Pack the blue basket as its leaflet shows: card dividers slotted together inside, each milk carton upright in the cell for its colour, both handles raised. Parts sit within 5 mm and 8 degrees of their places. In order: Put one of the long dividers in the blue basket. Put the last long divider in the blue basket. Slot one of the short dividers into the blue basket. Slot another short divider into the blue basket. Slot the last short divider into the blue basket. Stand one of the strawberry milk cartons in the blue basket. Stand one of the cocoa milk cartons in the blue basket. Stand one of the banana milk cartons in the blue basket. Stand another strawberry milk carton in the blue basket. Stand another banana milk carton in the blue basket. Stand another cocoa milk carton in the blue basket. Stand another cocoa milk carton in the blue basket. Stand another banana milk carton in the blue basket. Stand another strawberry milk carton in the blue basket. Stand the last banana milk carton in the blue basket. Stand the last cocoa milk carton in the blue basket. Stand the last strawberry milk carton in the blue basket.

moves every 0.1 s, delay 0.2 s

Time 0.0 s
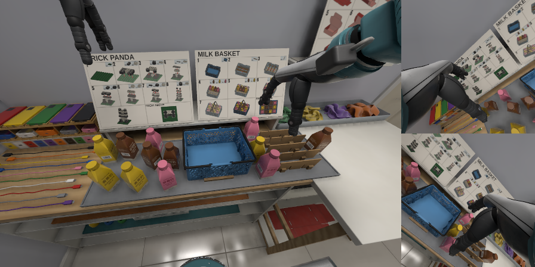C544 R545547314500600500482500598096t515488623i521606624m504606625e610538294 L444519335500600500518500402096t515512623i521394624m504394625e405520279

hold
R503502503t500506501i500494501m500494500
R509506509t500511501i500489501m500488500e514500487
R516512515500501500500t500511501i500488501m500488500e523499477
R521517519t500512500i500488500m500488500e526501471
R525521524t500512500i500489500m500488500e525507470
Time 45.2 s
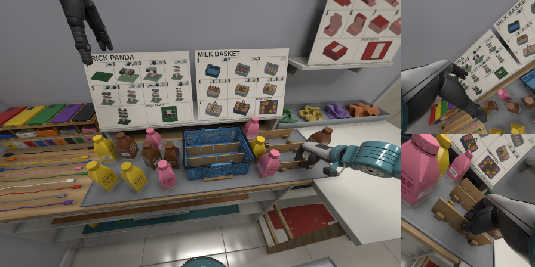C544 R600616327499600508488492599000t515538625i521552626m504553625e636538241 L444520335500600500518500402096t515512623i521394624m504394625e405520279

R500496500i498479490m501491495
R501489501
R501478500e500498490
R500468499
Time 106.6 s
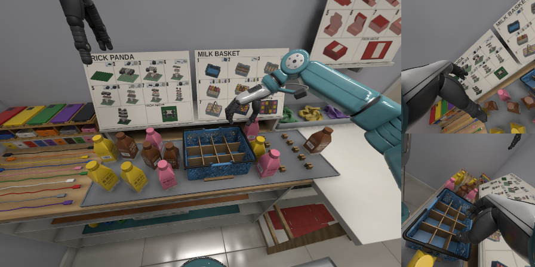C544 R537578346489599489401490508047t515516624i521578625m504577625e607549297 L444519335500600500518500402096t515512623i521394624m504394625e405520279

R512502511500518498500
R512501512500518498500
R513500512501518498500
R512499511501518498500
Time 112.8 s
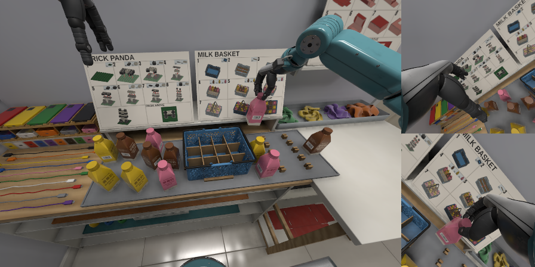C544 R558563369500600500476500597022t515527624i522564625m504565625e611538294 L444520335500600500518500402096t515512623i521394624m504394625e405520279

R461500481500494500500
R463500480500494500500
R471503483500495500500
R481507487500497500500
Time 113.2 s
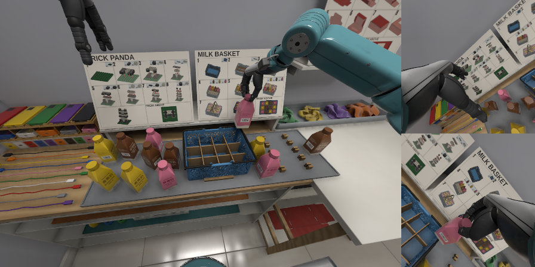C544 R543562361500600500468500595022t515527624i522563625m504565625e607537297 L444520335500600500518500402096t515512623i521394624m504394625e405520279

R490512492
R497513496
R500508498
hold
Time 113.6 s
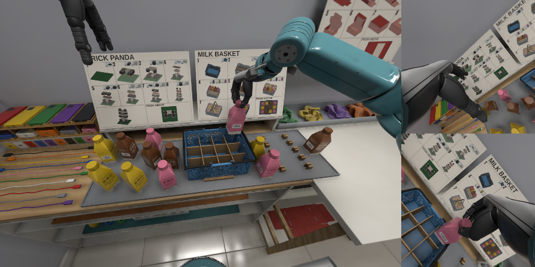C544 R536566356500600500464500593022t515527624i522563625m504565625e605538299 L444520335500600500518500402096t515512623i521394624m504394625e405520279

R500500500500499500500
hold
R500499500
hold
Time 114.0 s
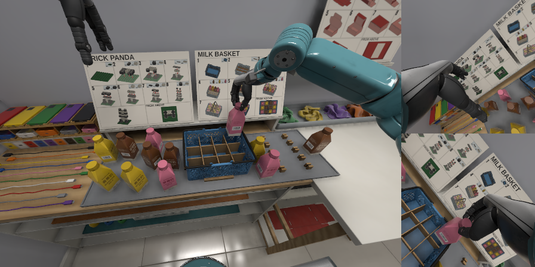C544 R536567356500600500464500593022t515527624i522563625m504565625e606539298 L444520335500600500518500402096t515512623i521394624m504394625e405520279

R499501500e501497499
R499504500
R499507500
R499509500
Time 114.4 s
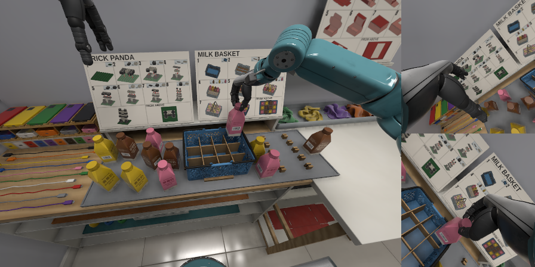C544 R535568356500600500464500593022t515527624i522563625m504565625e606539298 L444520335500600500518500402096t515512623i521394624m504394625e405520279

R500511500500499500500
R500512499
R500511499501499500500
R499508500m500489495
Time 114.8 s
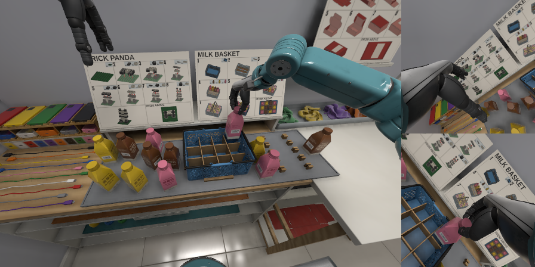C544 R535572356500600500463500593022t515527624i522563625m504565625e606541298 L444520335500600500518500402096t515512623i521394624m504394625e405520279

R500506501
R500504500500499500500
R501503500
R500504499
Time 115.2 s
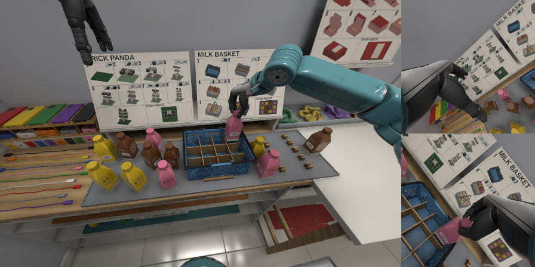C544 R535576356500600501462499593021t516527624i522563625m504565625e607543297 L444520335500600500518500402096t515512623i521394624m504394625e405520279

R500505499
R500505500
R500505500
R500505500
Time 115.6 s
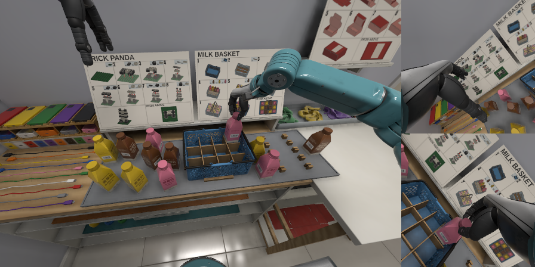C544 R535578356500600501462499592021t516527624i522563625m504565625e607544297 L444520335500600500518500402096t515512623i521394624m504394625e405520279

hold
hold
hold
R500501500
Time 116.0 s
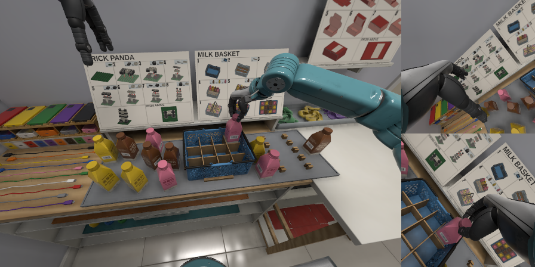C544 R535580356500600501462499592021t516527624i522563625m504565625e607545297 L444520335500600500518500402096t515512623i521394624m504394625e405520279

R500504500
R500508500
R500511499
R500513500
R500513501
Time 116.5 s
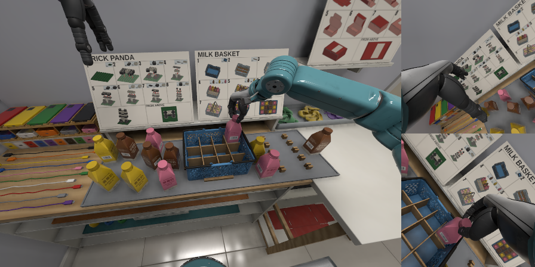C544 R535582356500600501462499592021t516527624i522563625m504565625e607545297 L444520335500600500518500402096t515512623i521394624m504394625e405520279

R500513501
R499512501
R500511500
R501509500
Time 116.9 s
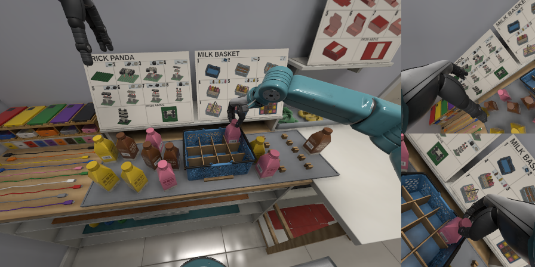C544 R535588356500600501462499592021t516527624i522563625m504565625e608548296 L444520335500600500518500402096t515512623i521394624m504394625e405520279

R501507500
R500505500
hold
R500500500
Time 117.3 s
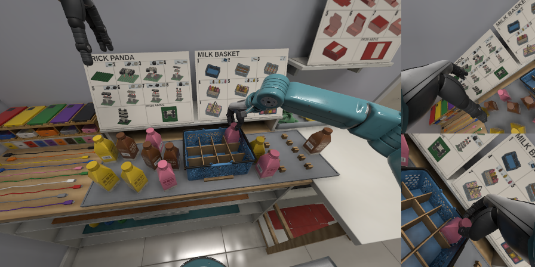C544 R535592357500600501462499592021t516527624i522563625m504565625e608550296 L444520335500600500518500402096t515512623i521394624m504394625e405520279

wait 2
R500501500t501515496i499491497m501494498
Rt500499500i500499500m500499500
Ri500501500m500501500
Rt500499500i500501500m500502500
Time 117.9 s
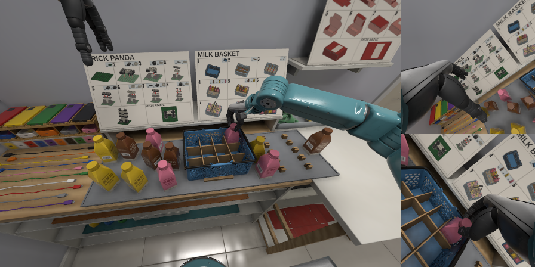C544 R535593357500600501462499592022t516527624i522564625m504565625e608550296 L444520335500600500518500402096t515512623i521394624m504394625e405520279

Rt500499500i500502500m500502500
Rt500498500i500502500m500503500
Rt500492500i500509500m500508500
Ri499512500m500509500
Ri499508500
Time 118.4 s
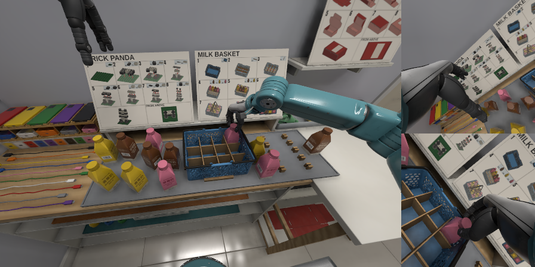C544 R535593357500600501462499592029t516524624i522567625m504568626e608550296 L444520335500600500518500402096t515512623i521394624m504394625e405520279

hold
Ri500499500
hold
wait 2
R500491499t499499500i500502500m501501500e500493501
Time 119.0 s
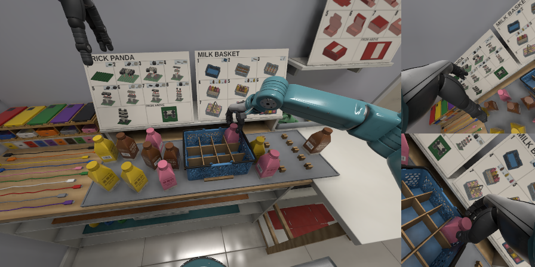C544 R535593357500600501462499592044t516517624i521576625m504577626e608550296 L444520335500600500518500402096t515512623i521394624m504394625e405520279

R500482499
R502473500
R507469500
R521475499500502500500
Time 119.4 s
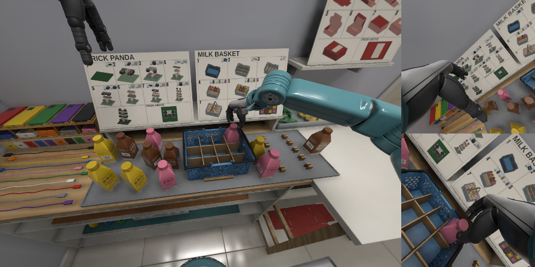C544 R535588356500600501462499592046t515516624i521578625m504577626e608548296 L444520335500600500518500402096t515512623i521394624m504394625e405520279

R534486497500504500500
R544495496499505500500
R548499496499505500500
R550500497500506500500
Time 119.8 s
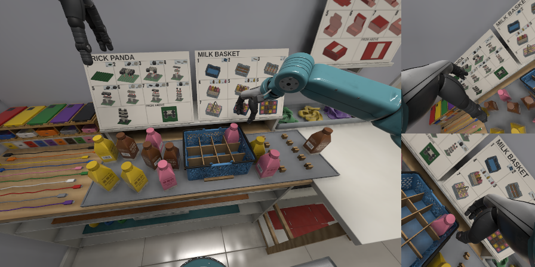C544 R546579356500600501465499594046t515516624i521578625m504578626e612544292 L444520335500600500518500402096t515512623i521394624m504394625e405520279

R551500497500506500500
R550501497500505500500
R549502498499505500500
R548501499500506500500
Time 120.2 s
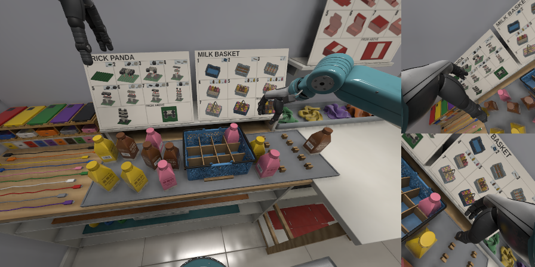C544 R567579354500600501473499596046t515516624i521578625m504578626e623544280 L444520335500600500518500402096t515512623i521394624m504394625e405520279

R548500498500506500500
R549499497500505500500
R551498497500505499500
R552498498500505499500
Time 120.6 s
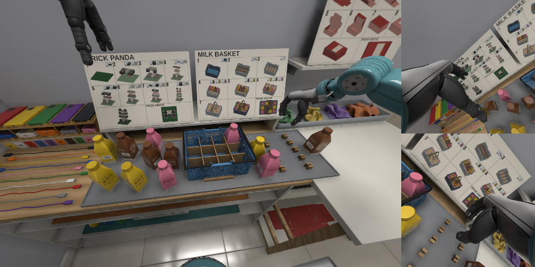C544 R588579353500600501481499598046t515516624i521578625m504578626e629543269 L444520335500600500518500402096t515512623i521394624m504394625e405520279

R551498498499505500500
R550500497499506500500
R550502497500506500500
R550504497500505500500
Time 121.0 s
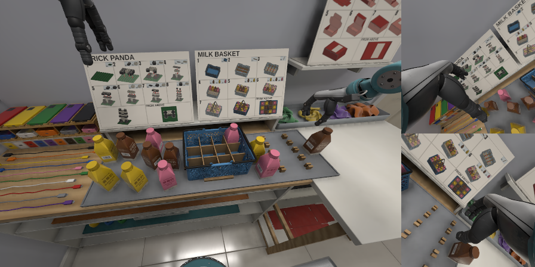C544 R610579352500600500488500599046t515516624i521578625m504578626e633541260 L444520335500600500518500402096t515512623i521394624m504394625e405520279

R545506497500505500500
R530514498
R514522499
R505522500
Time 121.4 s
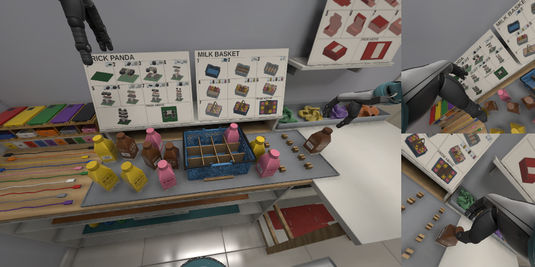C544 R629581351499600500496500600046t515516624i521578625m504578626e634540255 L444520335500600500518500402096t515512623i521394624m504394625e405520279

R502518500
R500512500
R499508500
R499507500
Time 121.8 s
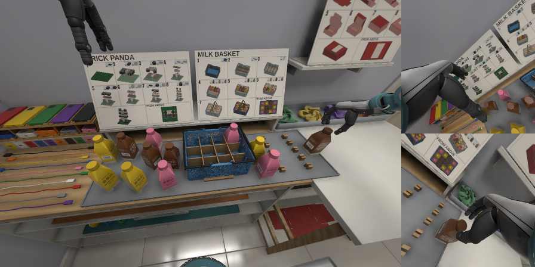C544 R631589351500600500496500600046t515516624i521578625m504578626e634540255 L444520335500600500518500402096t515512623i521394624m504394625e405520279

R499508501
R499508501
R499506500
hold
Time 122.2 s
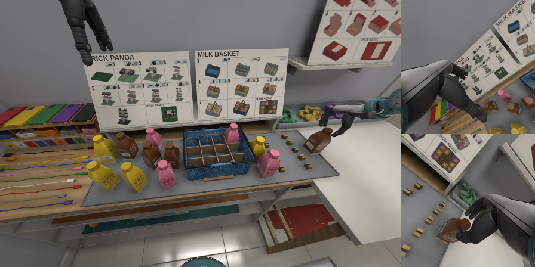C544 R631593351500600500496500600046t515516624i521578625m504578626e634541255 L444520335500600500518500402096t515512623i521394624m504394625e405520279

hold
hold
Rt500505500i500495500m500494500
hold
Rt500505500i500495500m500494500
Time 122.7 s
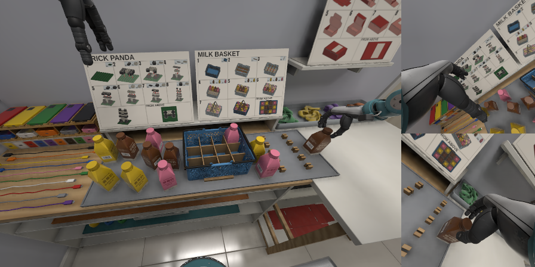C544 R631594351500600500496500600046t515516624i521578625m504577626e634541255 L444520335500600500518500402096t515512623i521394624m504394625e405520279

Rt500504500i500495500m500494500
Rt500504500i500495500m500494500
Rt500504500i500495500m500494500
Rt500504500i500495500m500500499
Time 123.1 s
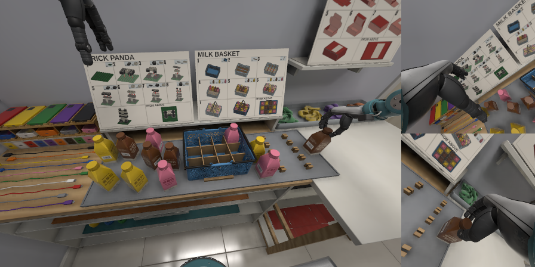C544 R631594351500600500496500600033t515522624i521571625m505570626e634541255 L444520335500600500518500402096t515512623i521394624m504394625e405520279

Rt500504500i500495500
Rt500499500i500495500
Rt500501500i500499500m500499500
Rt501509498i500494498m500496499
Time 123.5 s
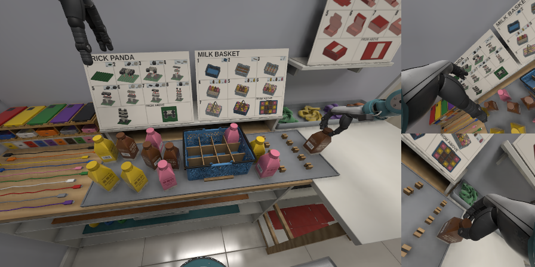C544 R631594351500600500496500600026t515526625i521566626m505569625e634541255 L444520335500600500518500402096t515512623i521394624m504394625e405520279

Rt501515496i499492497m500495499
Rt501515496i499491497m500495499
Rt501517495i499489496m500494498
R500500500t502519495i499487496m500493498
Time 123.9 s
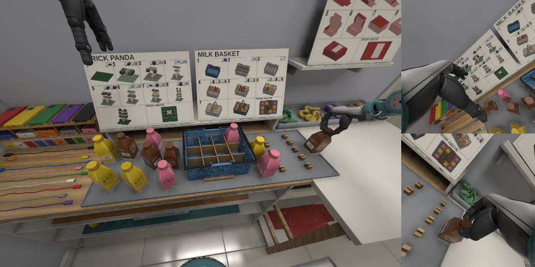C544 R631594351500600500496500600023t515527624i521564625m504567625e634541255 L444520335500600500518500402096t515512623i521394624m504394625e405520279

Rt502519494
Rt502521494i499486496m500492498
R500495500t502521493i500485495m500491497
R500488500t502522493
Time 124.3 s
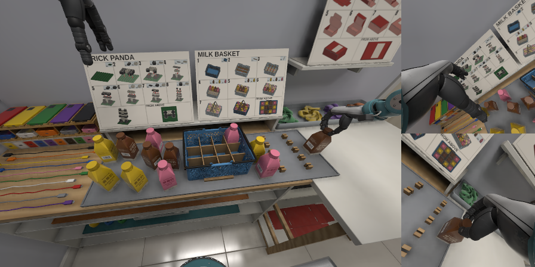C544 R631594351500600500496500600022t515528624i521563625m504567625e634541255 L444520335500600500518500402096t515512623i521394624m504394625e405520279

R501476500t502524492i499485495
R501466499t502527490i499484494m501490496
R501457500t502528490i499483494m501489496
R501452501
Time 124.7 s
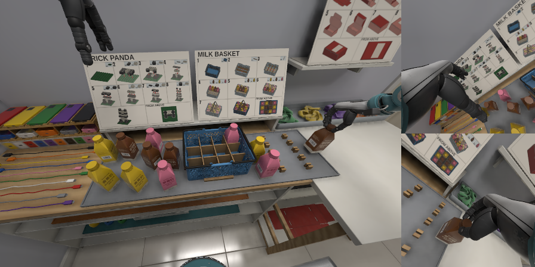C544 R631587351500600500496500600021t515528624i521562625m504567625e634540255 L444520335500600500518500402096t515512623i521394624m504394625e405520279

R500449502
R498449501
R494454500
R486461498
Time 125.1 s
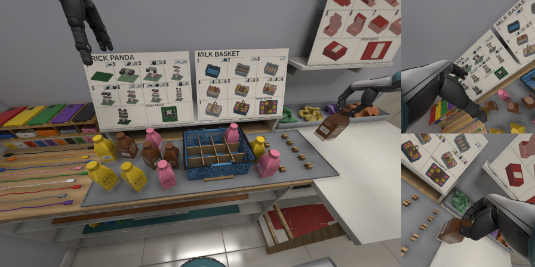C544 R631567351500600500496500600020t514529624i522561625m504567625e633540258 L444520335500600500518500402096t515512623i521394624m504394625e405520279

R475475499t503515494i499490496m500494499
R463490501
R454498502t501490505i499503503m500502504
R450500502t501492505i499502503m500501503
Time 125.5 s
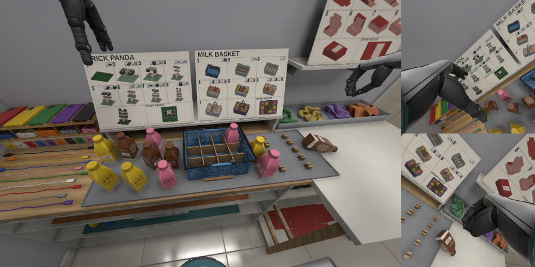C544 R624553351500600500496500600000t515546619i522553623m505555622e631539263 L444520335500600500518500402096t515512623i521394624m504394625e405520279

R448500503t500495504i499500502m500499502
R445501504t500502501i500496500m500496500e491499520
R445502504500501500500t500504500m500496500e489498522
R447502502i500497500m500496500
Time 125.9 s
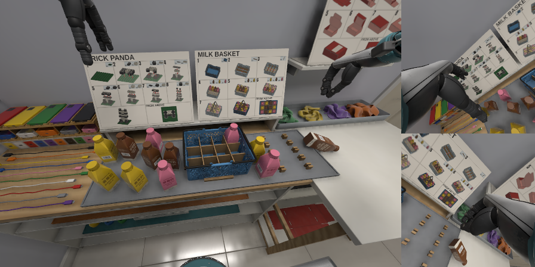C544 R602553352500600500496500600001t515539624i521554626m504556625e629540269 L444520335500600500518500402096t515512623i521394624m504394625e405520279

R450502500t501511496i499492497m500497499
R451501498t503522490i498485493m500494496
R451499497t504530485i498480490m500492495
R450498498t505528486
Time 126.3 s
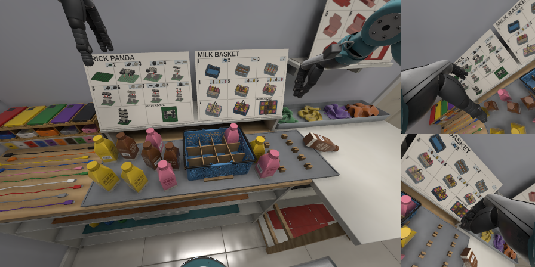C544 R580554353500600500497500600000t515543624i521551625m504551625e624540278 L444520335500600500518500402096t515512623i521394624m504394625e405521279

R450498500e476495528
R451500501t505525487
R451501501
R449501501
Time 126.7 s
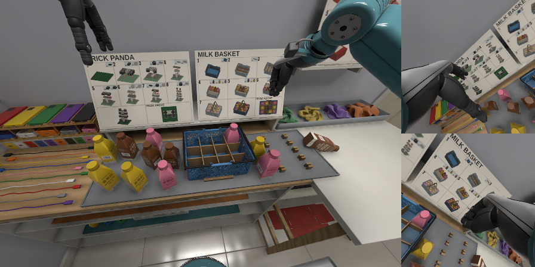C544 R559553352500600500497500600000t514546623i521551625m504550624e615538290 L444520335500600500518500402096t515512623i521394624m504394625e405520279

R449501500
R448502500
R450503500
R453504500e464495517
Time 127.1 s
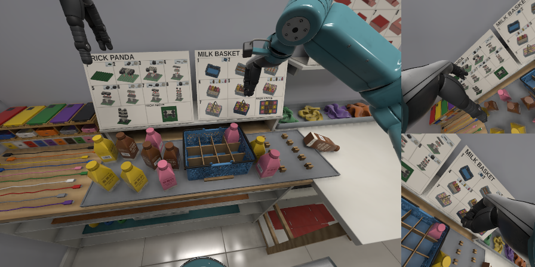C544 R537553352500600500497500600000t514546623i521551625m504550624e601537301 L444519335500600500518500402096t515512623i521394624m504394625e405520279

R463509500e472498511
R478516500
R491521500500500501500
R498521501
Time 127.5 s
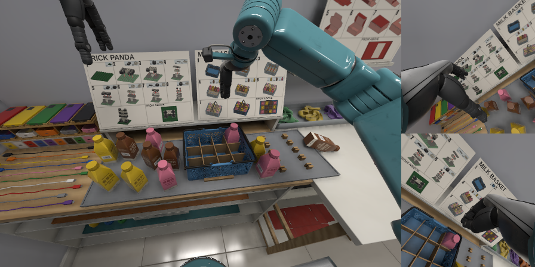C544 R520557352500600500497500600000t514546623i521551625m504550624e586536309 L444520335500600500518500402096t515512623i521394624m504394625e405520279

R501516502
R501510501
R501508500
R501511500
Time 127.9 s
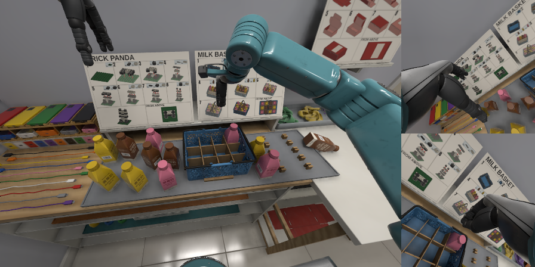C544 R519564353500600500497500600000t514546623i521551625m504550624e586541309 L444520335500600500518500402096t515512623i521394624m504394625e405521279

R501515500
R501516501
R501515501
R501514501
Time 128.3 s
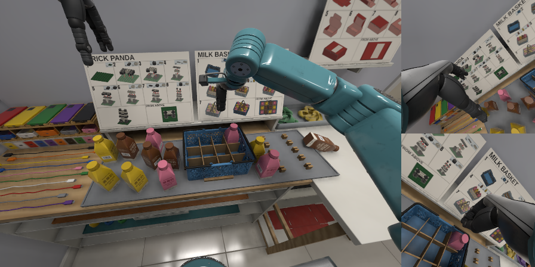C544 R519570353500600500497500600000t514546623i521551625m504550624e587543309 L444520335500600500518500402096t515512623i521394624m504394625e405520279

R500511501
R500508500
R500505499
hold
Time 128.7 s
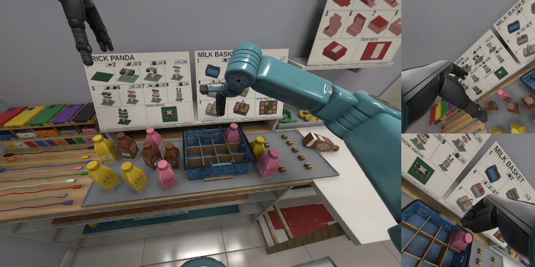C544 R519575353500600500497500600000t514546623i521551625m504550624e588546308 L444520335500600500518500402096t515512623i521394624m504394625e405520279

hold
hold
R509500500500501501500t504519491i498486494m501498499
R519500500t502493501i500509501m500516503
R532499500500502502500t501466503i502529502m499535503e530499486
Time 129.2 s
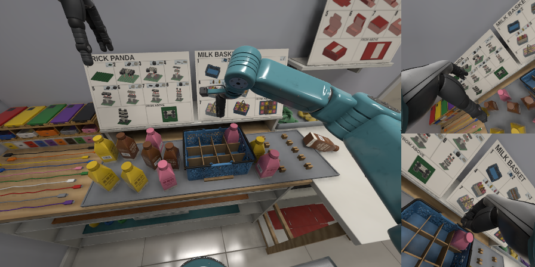C544 R519576353500600500497500600000t514546623i521551625m504550624e588547308 L444520335500600500518500402096t515512623i521394624m504394625e405520279

R542499500500502504500t501457503i501541500m499537502e538498480
R549500500500502504500t501462500i500533499m501525499
R552502500500503504500t500478498i499518498m501515498
R553502502500503505500
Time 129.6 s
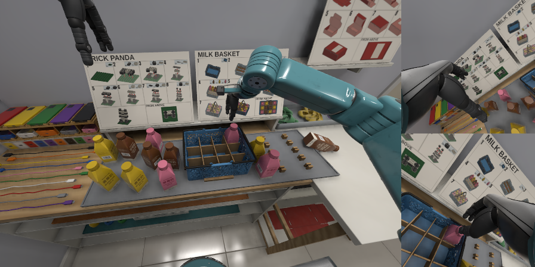C544 R531575353496600501500499600043t515521626i522577628m503580627e600547302 L444520335500600500518500402096t515512623i521394624m504394625e405520279

R554503503499503505500
R555502503499503504500
R555501501500503504500
R555501500500503505500
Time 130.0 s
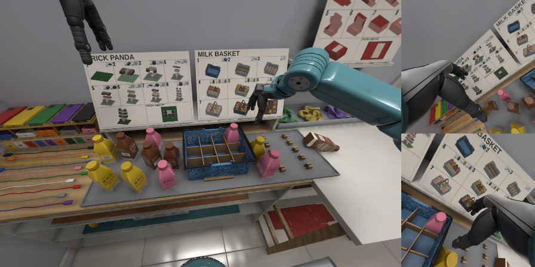C544 R553576354489599500503500600080t515499624i521594626m504595625e616547288 L444519335500600500518500402096t515512623i521394624m504394625e405520279

R555501500500503505500
R554501500500503505500
R553501500500503504500
R554502500500503504500
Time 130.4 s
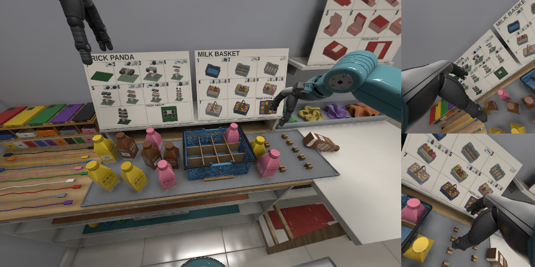C544 R577576354483598501508500600081t515499624i521594626m504595625e627545273 L444519335500600500518500402096t515512623i521394624m504394625e405520279

R555503501500503504500
R555507502500503505500
R553511501500504505500
R550517501500504506500
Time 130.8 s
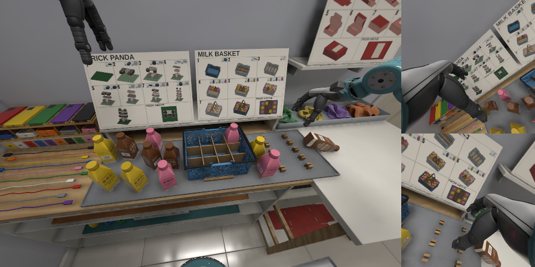C544 R599577354476597502512501599081t515499624i521594626m504595625e632542261 L444519335500600500518500402096t515512623i521394624m504394625e405520279

R548523500500504507500
R546528501500505507500
R545530502500505507500
R545532502500505507500
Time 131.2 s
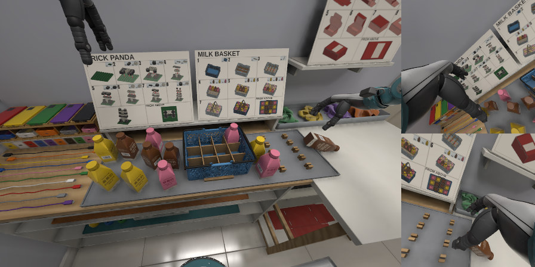C544 R621584354467594503517503599081t515499624i521594626m504595625e633541257 L444519335500600500518500402096t515512623i521394624m504394625e405520279

R544533503501505506500
R536532503500503504500
R527528503e490513522
R518522503
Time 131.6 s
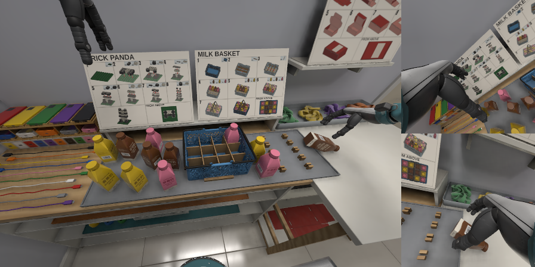C544 R639597355458590506523505597081t515499624i521594626m504595625e632545261 L444519335500600500518500402096t515512623i521394624m504394625e405520279

R512516503
R506510501
hold
R501500500
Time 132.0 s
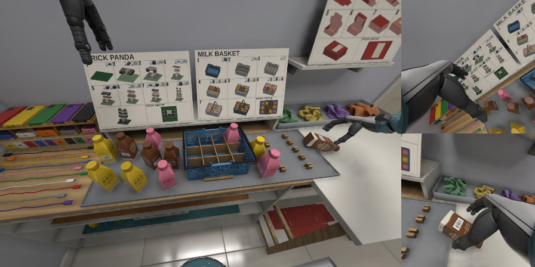C544 R647606356456590506524505597081t515499624i521594626m504595625e628550270 L444519335500600500518500402096t515512623i521394624m504394625e405520279

hold
hold
R500502500
R501505500
